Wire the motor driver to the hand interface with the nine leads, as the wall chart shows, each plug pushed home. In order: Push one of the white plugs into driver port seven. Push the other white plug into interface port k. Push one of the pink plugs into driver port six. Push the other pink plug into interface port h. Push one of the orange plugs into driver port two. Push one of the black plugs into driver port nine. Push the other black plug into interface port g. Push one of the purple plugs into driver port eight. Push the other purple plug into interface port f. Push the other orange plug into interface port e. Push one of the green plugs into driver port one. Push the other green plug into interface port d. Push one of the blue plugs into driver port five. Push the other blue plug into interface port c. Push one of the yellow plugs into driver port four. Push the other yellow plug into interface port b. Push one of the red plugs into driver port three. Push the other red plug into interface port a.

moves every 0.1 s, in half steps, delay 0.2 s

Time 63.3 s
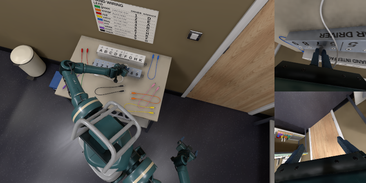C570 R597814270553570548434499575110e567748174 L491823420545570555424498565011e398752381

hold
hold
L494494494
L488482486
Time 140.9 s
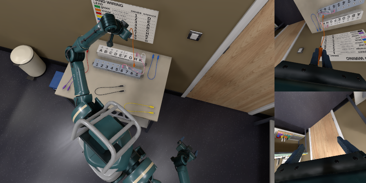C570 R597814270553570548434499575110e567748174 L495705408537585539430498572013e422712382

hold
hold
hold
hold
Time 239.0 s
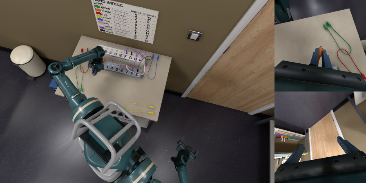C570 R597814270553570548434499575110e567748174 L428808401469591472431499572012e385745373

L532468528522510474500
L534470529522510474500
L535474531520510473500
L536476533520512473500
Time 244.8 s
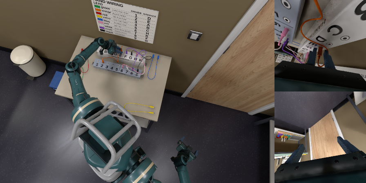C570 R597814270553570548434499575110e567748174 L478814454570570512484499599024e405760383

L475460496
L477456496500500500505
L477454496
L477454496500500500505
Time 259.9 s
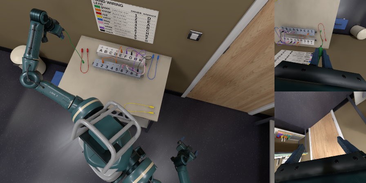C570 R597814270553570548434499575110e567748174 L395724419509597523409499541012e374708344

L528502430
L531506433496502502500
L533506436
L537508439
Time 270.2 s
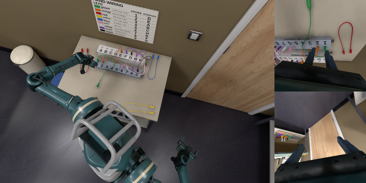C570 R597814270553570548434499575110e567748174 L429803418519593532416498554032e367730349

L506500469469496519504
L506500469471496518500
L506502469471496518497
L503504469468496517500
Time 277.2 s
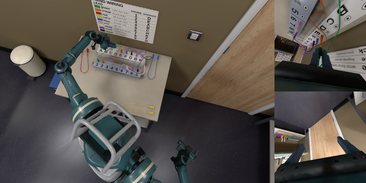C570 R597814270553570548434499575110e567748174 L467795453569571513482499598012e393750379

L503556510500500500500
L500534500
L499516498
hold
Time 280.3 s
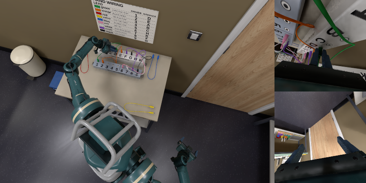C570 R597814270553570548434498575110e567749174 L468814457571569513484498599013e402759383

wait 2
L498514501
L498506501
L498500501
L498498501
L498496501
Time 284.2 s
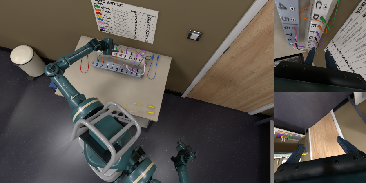C570 R597814270553570548434499575110e567749174 L475781438560570539512443581033e383743371

L532494475527512520500
L530494476525512521500
L530496476524512523500
L533498477522512524500
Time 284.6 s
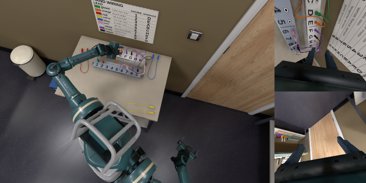C570 R597814270553570548434499575110e567749174 L482780433553570548530431566033e385744373

L534498479521514525500e534514525
L524500485518510520500
L510500492
hold
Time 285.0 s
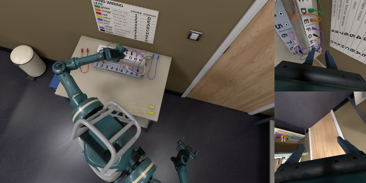C570 R597814270553570548434499575110e567748174 L489779428546570555548429551033e392748378

hold
hold
B500500496
B500500482
B500500464
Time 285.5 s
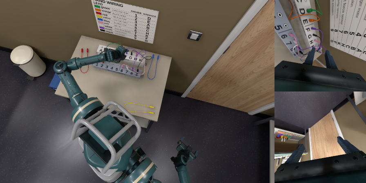C570 R597814270553570548434499575110e567748174 L489779427545570556550428549033e393748379

L502500499 B500500450
B500500443
B500500442
B500500448
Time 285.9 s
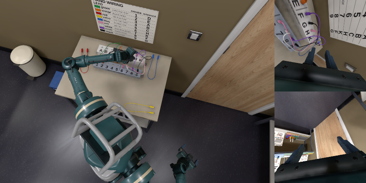C570 R597814254558570541443499582110e558748164 L509779423551570551555428543033e405748385

B500500462
B500500481
hold
hold
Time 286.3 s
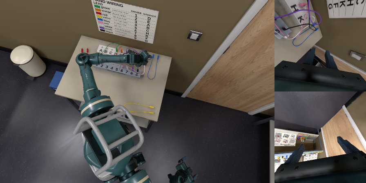C570 R594814236563570533455498589110e542748151 L531779415557570543561429535033e424749393

hold
hold
L503500501501500502500
L517502506509506509500
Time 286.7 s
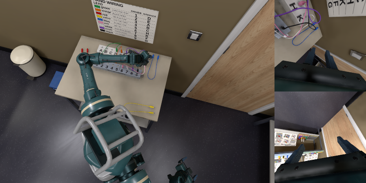C570 R594814236563570533455499589110e541748150 L531779415558570543561428535033e425748393

L535502513520512516500
L542506518525512521500
L540510519523512521500
L535512522521512522500
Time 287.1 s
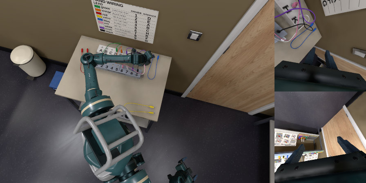C570 R594814236563570533455499589110e541748150 L536780417554570547568431524033e431751394

L534516525521512522500
L533518527521512522500
L530522529520512523500
L527524533519512526500
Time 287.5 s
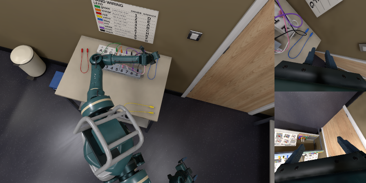C570 R594814236563570533455499589110e541748150 L544783422547570554581442506033e444756396

L525524534519512526500
L522528536518512524500
L519530540516512525500
L516534541515512528500
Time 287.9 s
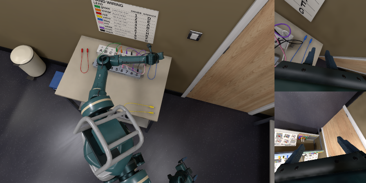C570 R594814236563570533455499589110e541748150 L550788430538571560591459491033e454758395

L514540542514512529500
L512548546513512527500
L508556548513510527500
L506566545509508525500
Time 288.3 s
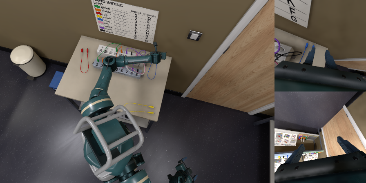C570 R594814236563570533455499589110e541748150 L554796439528571564596482478033e463760394

L507572537505508518500
L504580528503504510500
L501578518
L499548507
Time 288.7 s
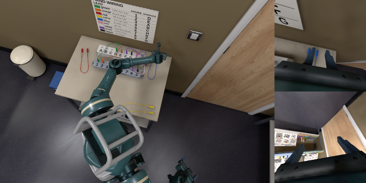C570 R594814236563570533455499589110e541748150 L555811449520571567596499472033e472763390

L498516501
hold
L500500500
L501504502500500500503
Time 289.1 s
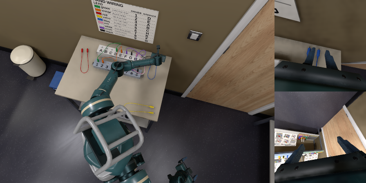C570 R594814236563570533455499589110e541748150 L555820450520571567596500472033e475767388

L502522504
L504542507500498500492
L505552509
L503552510
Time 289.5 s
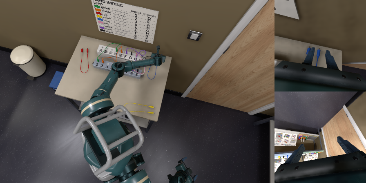C570 R594814236563570533455499589110e541748150 L555823451520571567596500472035e476768388

L501538506
L501524502
L502514499
L500508500
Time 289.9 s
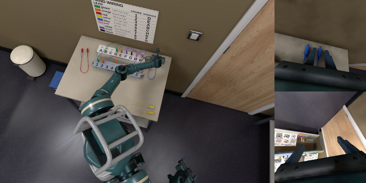C570 R594814236563570533455499589110e541748150 L556833453519571568596500473028e481772384

L500504500500498500500
hold
hold
L500498500500500500472
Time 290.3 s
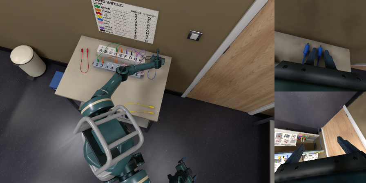C570 R594814236563570533455499589110e541748150 L556835452519571568596500473028e482773383

hold
hold
hold
hold
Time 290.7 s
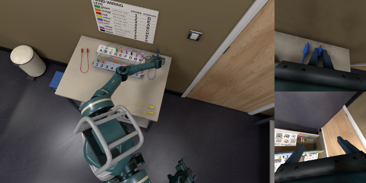C570 R594814236563570533455499589110e541748150 L556834452519571568596500474014e482773383

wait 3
L503468496499500498500
L502434492500498496500
L500420488499494494500e475464525
L502424483499492494500
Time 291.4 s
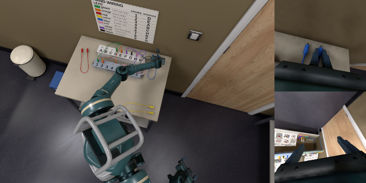C570 R594814236563570533455499589110e541748150 L556832452519571567596499473013e481772384

L503426480497490490500
L504428477495490487500
L503428473494488481500
L503430469492486477500
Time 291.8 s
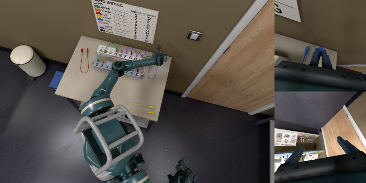C570 R594814236563570533455499589110e541747150 L557815448520571568598493479013e476766389

L503432464491484475500
L505430463490482474500
L502432462489482472500
L501436461489482472500
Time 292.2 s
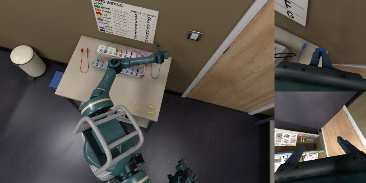C570 R594814236563570533455499589110e541747150 L558799441525571566596475490013e471762391

L499436462487482473500
L498436462486482474500
L498436462485482472500
L498438462485480472500e496482505
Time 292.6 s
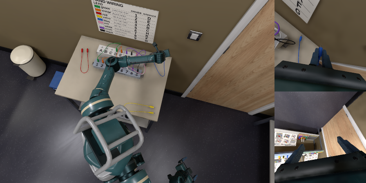C570 R594814236563570533455499589110e541747150 L558784433531570564589455506013e468759393

L496442463484480475500
L496446463482480476500
L496448463482480476500
L496448463480480477500
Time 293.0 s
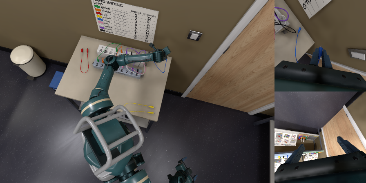C570 R594814236563570533455499589110e541748150 L557770424537570561575439525013e467756394

L494452464481480478500
L492454465481480478500
L491456464479480478500
L491458464479480478500
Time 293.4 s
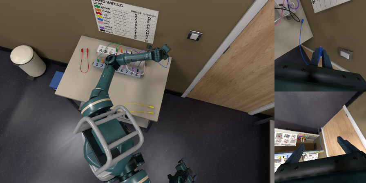C570 R594814236563570533455499589110e541748150 L556759416540572557558432545013e468754393

L491462464479480479500
L490462465479480479500
L484462467479480479500
L480462468477480479500e495484503
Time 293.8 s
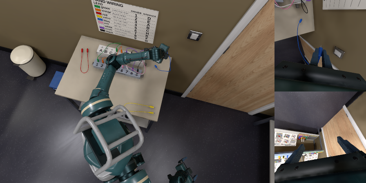C570 R594814236563570533455499589110e541748150 L554749408544573552538432563013e470752393

L478464469475482479500e483472507
L475466471476482481500e475466509
L470468471476480481500e471466509
L467470468476480481500e465468508
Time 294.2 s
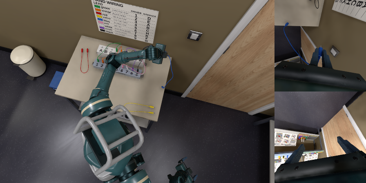C570 R594814236563570533455499589110e541748150 L550741401549574546517440578013e469749394

L463474466475480484500e458468507
L458480466473480485500e455472506
L453488464471482484500
L448494464472482486500
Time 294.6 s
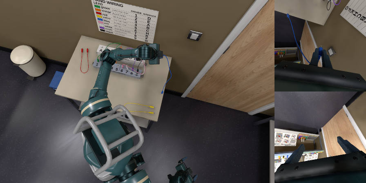C570 R594814236563570533455499589110e541748150 L542735393553575541496455589013e462741395

L440500469473482488500
L433502470474484489500
L426502472475484491500
L424500478477486492500e419498494
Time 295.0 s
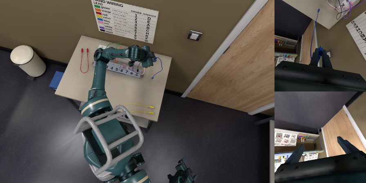C570 R594814236563570533455499589110e541748150 L531733386556576533479475595013e452741396

L423500481481490494500
L427500483485494497500
L457500492490498499500
L486500499
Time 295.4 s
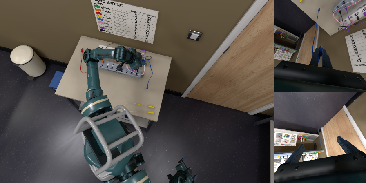C570 R594814236563570533455499589110e541748150 L514733380558577526468493594013e435741395

hold
hold
hold
hold
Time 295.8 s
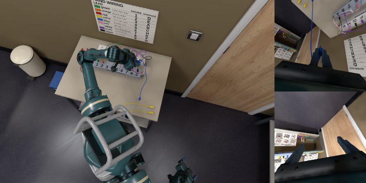C570 R594814236563570533455499589110e541748150 L508733379559578523467498594013e428741394

hold
hold
hold
hold
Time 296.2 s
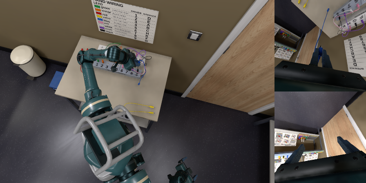C570 R594814236563570533455499589110e541748150 L508733379559578523467498594013e428741394

hold
hold
hold
hold
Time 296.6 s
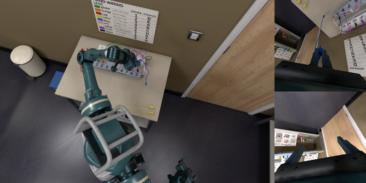C570 R594814236563570533455499589110e541748150 L508733379559578523467498594013e428741394

hold
hold
hold
hold
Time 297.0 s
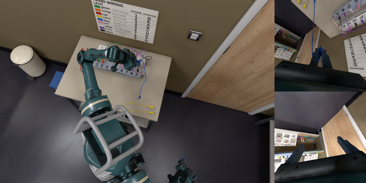C570 R594814236563570533455499589110e541748150 L508733379559578523467498594013e428741394

hold
hold
hold
hold
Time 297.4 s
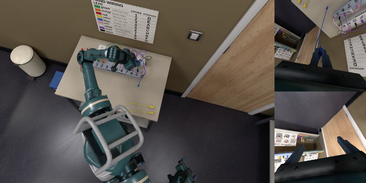C570 R594814236563570533455499589110e541748150 L508733379559578523467498594013e428741394

hold
hold
hold
hold
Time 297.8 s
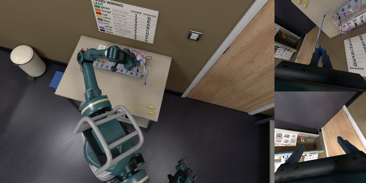C570 R594814236563570533455499589110e541748150 L508733379559578523467498594013e428741394

hold
hold
hold
hold
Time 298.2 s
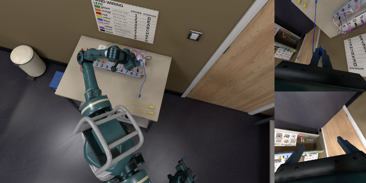C570 R594814236563570533455499589110e541748150 L508733379559578523467498594013e428741394

hold
hold
hold
hold
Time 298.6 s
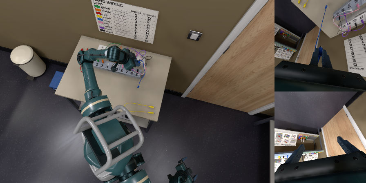C570 R594814236563570533455499589110e541748150 L508733379559578523467498594013e428741394

hold
hold
hold
hold
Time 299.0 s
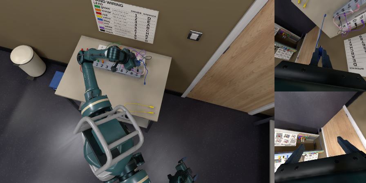C570 R594814236563570533455499589110e541748150 L508733379559578523467498594013e428741394

hold
hold
hold
hold
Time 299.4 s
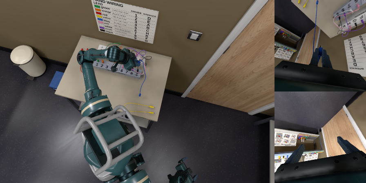C570 R594814236563570533455499589110e541748150 L508733379559578523467498594013e428741394

hold
hold
hold
hold
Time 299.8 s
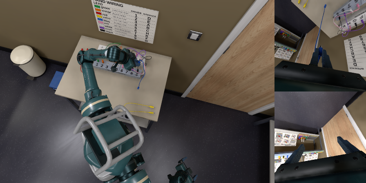C570 R594814236563570533455499589110e541748150 L508733379559578523467498594013e428741394

hold
hold
hold
hold
